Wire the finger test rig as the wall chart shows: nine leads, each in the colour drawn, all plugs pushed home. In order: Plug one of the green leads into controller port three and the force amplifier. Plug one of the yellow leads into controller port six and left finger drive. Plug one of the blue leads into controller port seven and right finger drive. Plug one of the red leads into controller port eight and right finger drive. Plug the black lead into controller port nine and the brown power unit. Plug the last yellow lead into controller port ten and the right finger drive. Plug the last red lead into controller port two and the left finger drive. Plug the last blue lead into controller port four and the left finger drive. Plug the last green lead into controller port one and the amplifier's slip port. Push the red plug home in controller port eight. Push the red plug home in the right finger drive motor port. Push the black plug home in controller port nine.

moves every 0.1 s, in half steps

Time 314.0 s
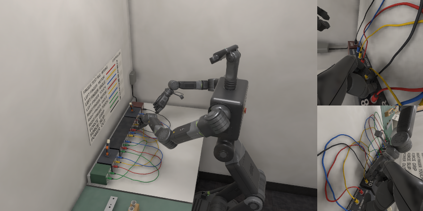C533 R496799700442578523476510404028t516517607i516577608m506543574r490540566l479539559e603761723 L464821680435574513476496403003t515466625i516441625m506456574r490460566l478461560e514769578

Lt500494500i500504500
Lt500499499i500504500
Li500504500
L502498498t500497499i500502499
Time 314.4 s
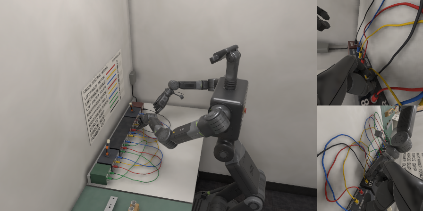C533 R496799700442578523476510404028t516517607i516577608m506543574r490540566l479539559e603761723 L464821680435574513476496403000t515463624i516445626m506456574r490460566l478461560e514769578

Lt501492498i501505498m500500499r500500499l500500499
Lt501487497i501509496m500500497r500500497l501500497
Lt502486496i502511496
Lm500500497r500500497l501499497
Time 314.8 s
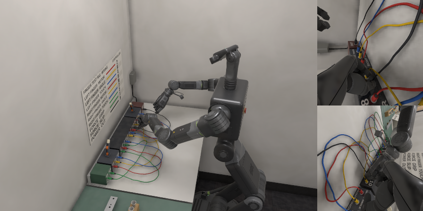C533 R496799700442578523476510404028t516517607i516577608m506543574r490540566l479539559e603761723 L464821679434574513476496403000t515461624i516445625m506456572r490460564l479461557e514769578

Lt501488496m500500497r500500497l501500497
Lm500500497
Lm500500497r500500497l500500498
L500494498
L496494499m500500497r500499497l500500498
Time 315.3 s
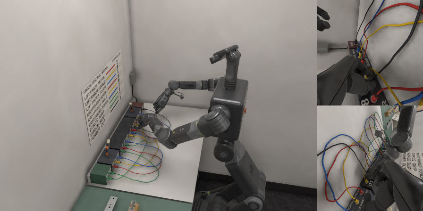C533 R496799700442578523476510404028t516517607i516577608m506543574r490540566l479539559e603761723 L464821679435575513476496403000t515461624i516445625m506456567r490460560l479460554e514769578

L492494499
L488496498m500500497r500499498l500499498
L483496496
L481496496m500499498r499499498e488482504
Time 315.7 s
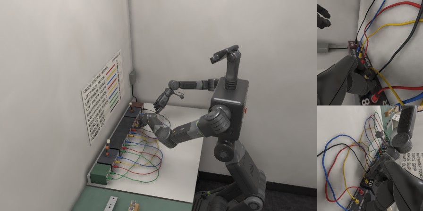C533 R496798700442578523476510404028t516517607i516577608m506543574r490540566l479539559e603761723 L464821680435575513476496403000t517461624i517445625m506456564r490459557l478459552e513768578

Le486480504
L483496496m500499498r500499499l500499499
hold
hold
L483498494t499486495i502513495r500499500
